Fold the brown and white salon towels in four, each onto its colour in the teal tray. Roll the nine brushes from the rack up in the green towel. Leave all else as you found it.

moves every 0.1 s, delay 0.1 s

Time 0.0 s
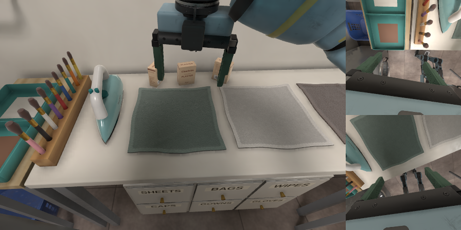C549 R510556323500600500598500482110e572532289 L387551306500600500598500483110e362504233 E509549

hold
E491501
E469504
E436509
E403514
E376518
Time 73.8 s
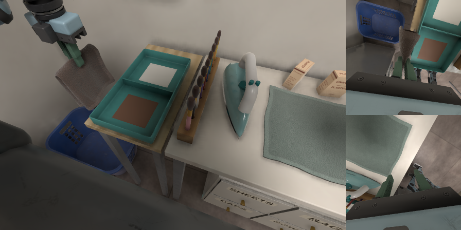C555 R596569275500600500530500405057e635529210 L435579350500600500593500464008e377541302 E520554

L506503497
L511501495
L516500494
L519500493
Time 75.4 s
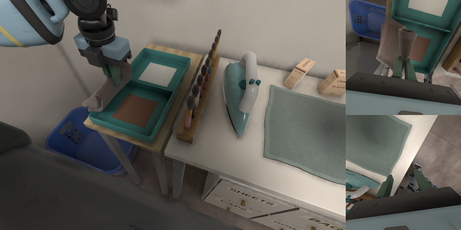C555 R596568275500600500530500405057e635528210 L460586340496600502593505464008e391542313 E520554

hold
hold
hold
hold
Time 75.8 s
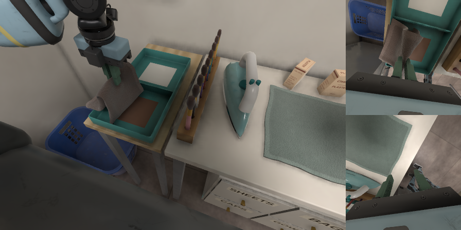C555 R596568275500600500530500405057e635528210 L460586340496600502593504464008e391542313 E520554

hold
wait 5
L506502498501499501500
L512504495
L514505494500500502500
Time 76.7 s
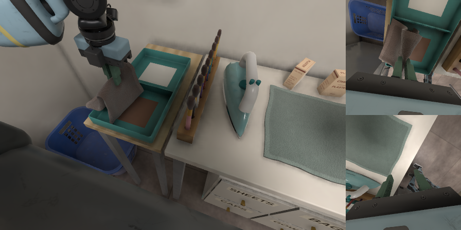C555 R596568275501600500530500405057e635529210 L461586339496600502593505464008e391542314 E520554

L514505495
L513506495e511499506
L513507495501499501500
L513507495
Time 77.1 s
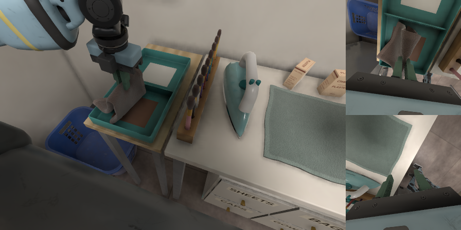C555 R596568275500600500530500405057e635529210 L467588337494600502593506464008e396543317 E520554

L513507494501500501500
L512507495
L512508495500500502500
L512509495500500502500
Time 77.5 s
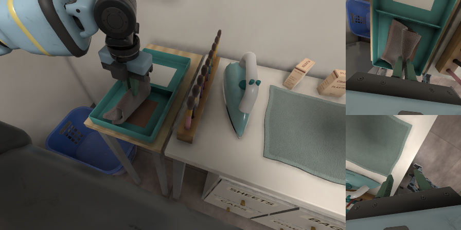C555 R596569275500600500530500405057e635529210 L473592335493600503593508464008e401544319 E520554

L512510495501499502500
L512510495
L511511496501500502500
L510511496
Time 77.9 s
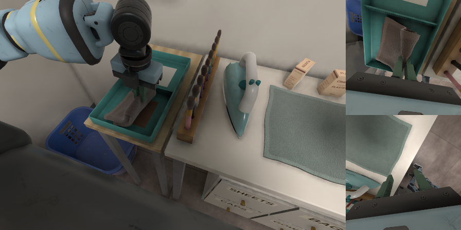C555 R596569275500600500530500405057e635529210 L478596332491599504593510464008e407546321 E520554

L509510496
L508510497501500501500
L507510497
L507510497500500502500
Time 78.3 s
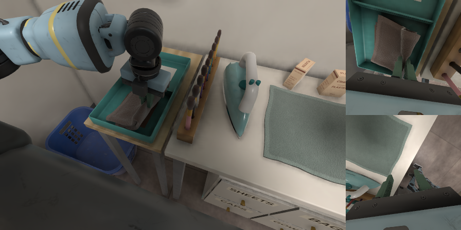C555 R596569275501600500530500405057e635529210 L482601331489599505593512464008e411548323 E520554

L506510498
L505509498501500501500e506501502
L503508499501500501500e504500501
L501507500501500502500
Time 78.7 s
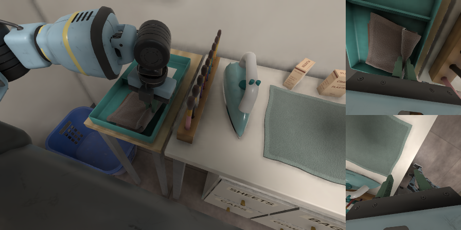C555 R596568275500600500530500405057e635529210 L485605329488599505592513464008e414550323 E520554

L499507501
L498507501501499502500
L498505501
L498503500
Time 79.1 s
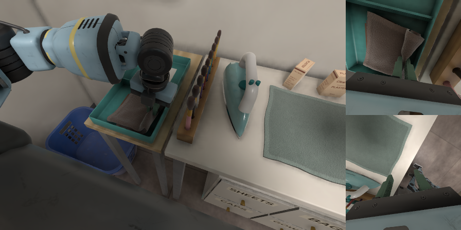C555 R596569275500600500530500405057e635529210 L485608330486599506592515464008e415551324 E520554

L499501500500500501500
hold
hold
hold
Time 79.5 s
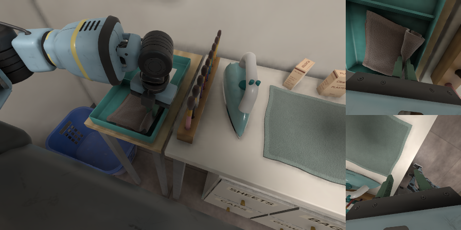C555 R596569275500600500530500405057e635529210 L484609330485599506592516464008e415552324 E520554

L499500500500500500514
L498500501500500499510
L498500501
L498499501500500500508
hold
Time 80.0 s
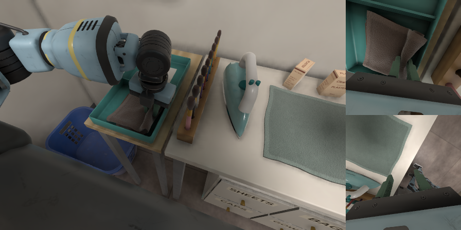C555 R596569275500600500530500405057e635529210 L484609330486599506592515464018e414552323 E520554

L499498500500500499511
L500495500499500498500
L500491500499500498500
L501486500499500498500
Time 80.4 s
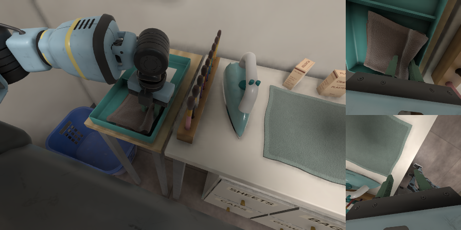C555 R596569275500600500530500405057e635529210 L483608330488599505592513464030e413551323 E520554

L501483499499500497504
L501480500499500497500
L500479500499500498503
L500479499499500498500
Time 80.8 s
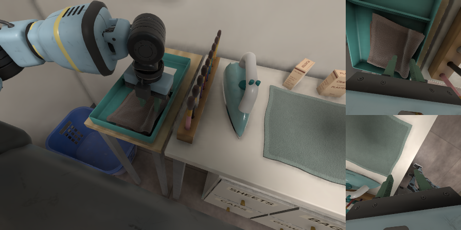C555 R596569275500600500530500405057e635529210 L484601330491600504593509464034e411549323 E520554

L499480499499500498504
L497479499e495488499
L495479499499500499504e494487498
L493477498499500498500
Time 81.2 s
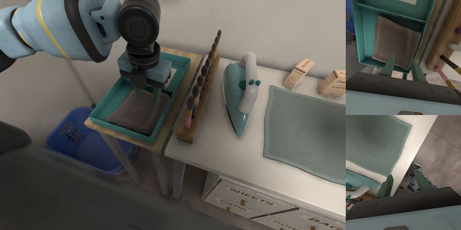C555 R596569275500600500530500405057e635529210 L483591330494600502593506464041e410544322 E520554

L491475498499500498503
L490475498
L489474498500500499504
L488472498500500498500
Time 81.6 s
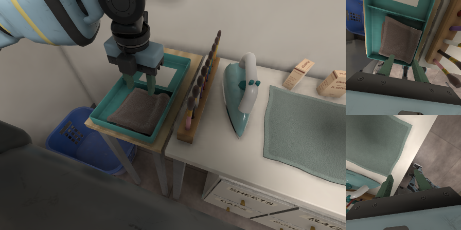C555 R596569275500600500530500405057e635529210 L480581329497600501593504464048e406540321 E520554

L487471497499500498504
Re500501500 L486471497499500499500e486480492
L486472497499500499500e486479491
L491482498e492488494
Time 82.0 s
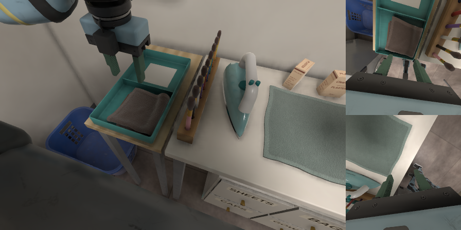C554 R596569275500600500530500405057e635529210 L474569328499600501593501464056e400534318 E520554

L497494499e498495498
hold
hold
E497499
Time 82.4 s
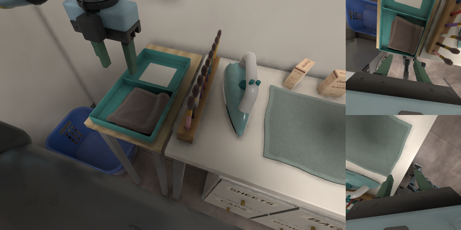C555 R596569275500600500530500405057e635528210 L471564327500600500593500464056e398530317 E520554

E481497
E454493
E431490
E425490
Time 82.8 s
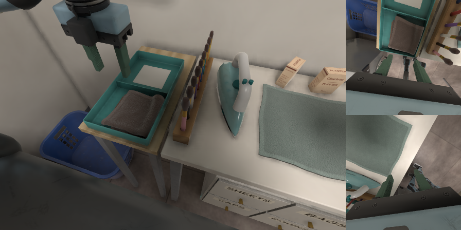C554 R593569281500600500537500407057e636529219 L465564325500600500596500470056e393531309 E516554

E442492
hold
hold
hold
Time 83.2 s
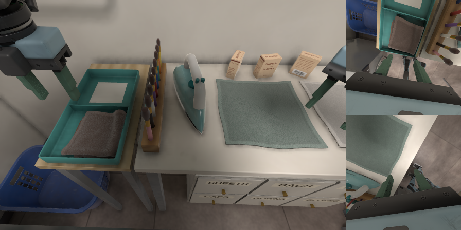C552 R577570304500600500560500420057e635529256 L442565312500600500600500497056e376531278 E501552

hold
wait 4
B500498500
B500495500
B501492500
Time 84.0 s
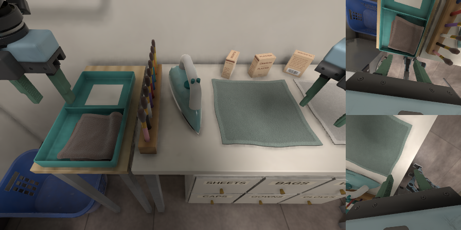C552 R576570305501600500561500421057e635529258 L441565311500600500600500498056e376531276 E500552

B501490500
B501488500
B501487500
B501485500
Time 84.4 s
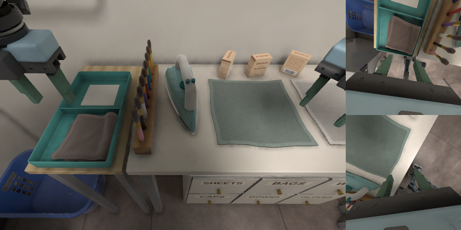C552 R576570305500600500561500421057e635529258 L441565311500600500600500498056e376531276 E500552

B502482500
B502480500
B502478500
B502476500
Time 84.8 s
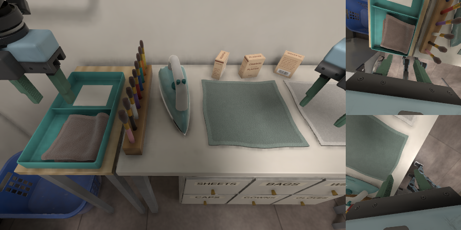C552 R576570305500600500561500421057e635529258 L441565311500600500600500498056e376531276 E500552

B502474499
B502473499
B502471500
B503469500
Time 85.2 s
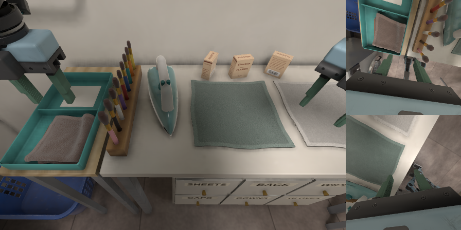C552 R576570305500600500561500421057e635529258 L441565311500600500600500498056e376531276 E500552

B503468500
B503467500
B503466500
B503464500
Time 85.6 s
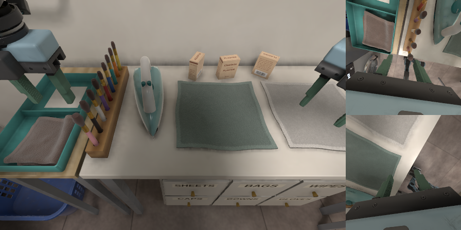C552 R576570305500600500561500421057e635529258 L441565311500600500600500498056e376531276 E500552

B503463499
B503462499
B503462500
B503461500
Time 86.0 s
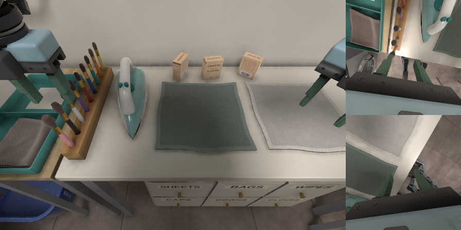C552 R576570305500600500561500421057e635529258 L441565311500600500600500498056e376531276 E500552

B503460500
B503460500
B504460500
B504460499
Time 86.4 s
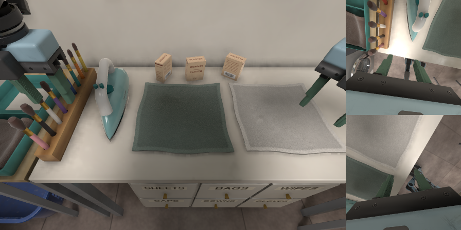C552 R576570305500600500561500421057e635529258 L441565311500600500600500498056e376531276 E500552

B503459499
B503459500
B503460500
B503461500
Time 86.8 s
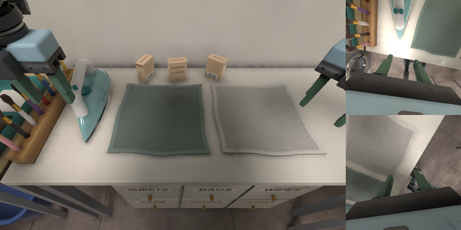C552 R576570305500600500561500421057e635529258 L441565311500600500600500498056e376531276 E500552

B503461500
B504461500
B504462499
B503463499
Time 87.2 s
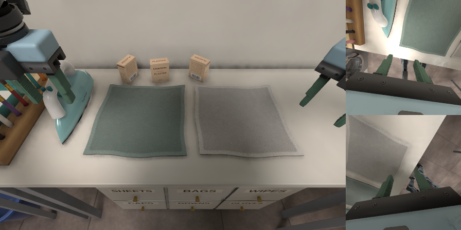C552 R576570305500600500561500421057e635529258 L441565311500600500600500498056e376531276 E500552

B503464500
B503465500
B503466500
B502468500
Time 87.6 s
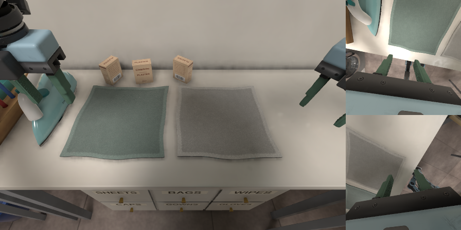C552 R576570305500600500561500421057e635529258 L441565311500600500600500498056e376531276 E500552

B502469500
B502470499
B503472499
B503474500
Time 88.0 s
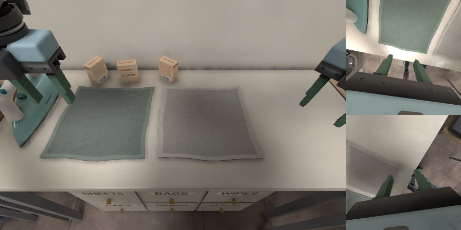C552 R576570305500600500561500421057e635529258 L441565311500600500600500498056e376531276 E500552

B502476500
B501478500
B501480500
B502481500
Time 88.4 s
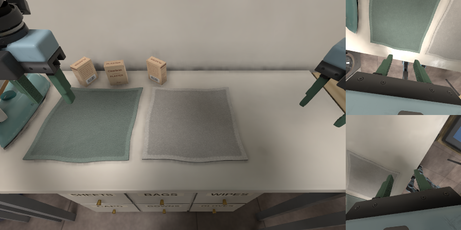C552 R576570305500600500561500421057e635529258 L441565311500600500600500498056e376531276 E500552

B502483500
B501486500
B501488500
B501490500
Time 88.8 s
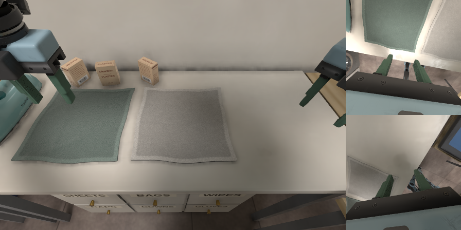C552 R576570305500600500561500421057e634529257 L441565311500600500600500498056e376531276 E500552

B501492500
B500494500
hold
hold
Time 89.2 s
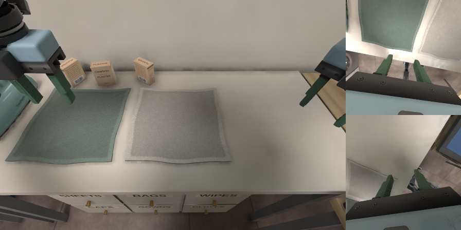C552 R576570305500600500561500421057e635529258 L441565311500600500600500498056e376531276 E500552

L499500500
hold
hold
hold
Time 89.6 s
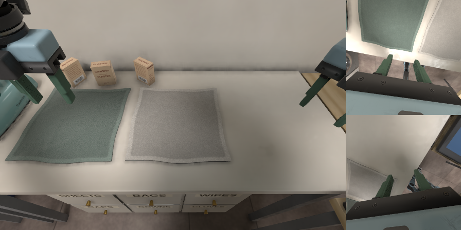C552 R576570305500600500561500421057e635529258 L441565311500600500600500498056e376531276 E500552

hold
R488503508500503500500 L509504506500508500500
R477506516500507500500 L519508513500515500500
R473509520500508500500 L522511516500518500500
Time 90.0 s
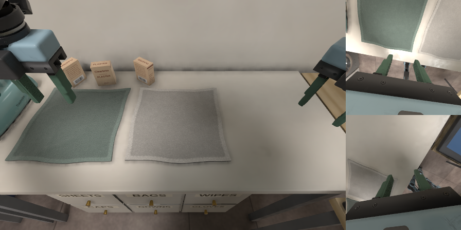C552 R574570306500600500560500420057e634529260 L442565312500600500600500494056e377532278 E500552

R474510520500508500500 L520512516500518500500
R475509518500508500500 L519512514500518500500
R476509517500508500500 L519512514500518500500
R477510517501508501500e481497519 L518513513500519500500
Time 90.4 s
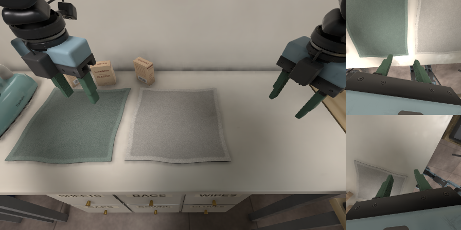C552 R563574315501600500550499413057e625528271 L451570319499600500594500467056e385534285 E500552

R478512516501508501500 L517513513500519500500
R479512514501508500500 L516513512500518499500e514504510
R480513514500508500500 L516514511501518499500e514503509
R482513514500508500500 L515514511501518500500
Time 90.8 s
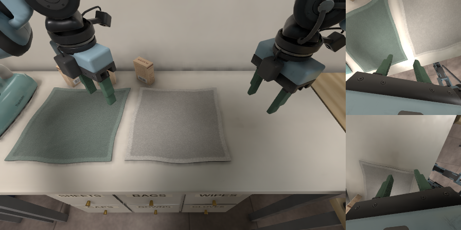C552 R553578321500600500539500408057e617527279 L459576324500600499581500442056e392536290 E500552

R483514513500508500500 L514515511500518500500
R484515511500508500500 L513516510500518500500
R484513511501508500500 L512515510501518500500
R486514511501508501500 L511516509500518500500
